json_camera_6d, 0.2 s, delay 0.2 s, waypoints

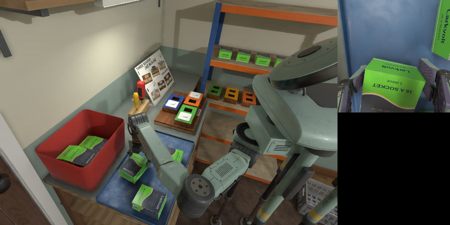R -139 233 923, -6 80 60, 95 22 -20, 87. Base. Camera 788, 6 -80 -60
{"arm": {"position": [-0.139, 0.233, 0.923], "rotation": [0.294, -0.564, 0.771, 0.954, 0.222, -0.201], "gripper": 0.087}, "base": [0.000, 0.000, 0.000]}

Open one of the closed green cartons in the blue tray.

{"arm": {"position": [-0.145, 0.236, 0.931], "rotation": [0.143, -0.614, 0.776, 0.988, 0.132, -0.077], "gripper": 0.076}, "base": [0.000, 0.000, 0.000]}
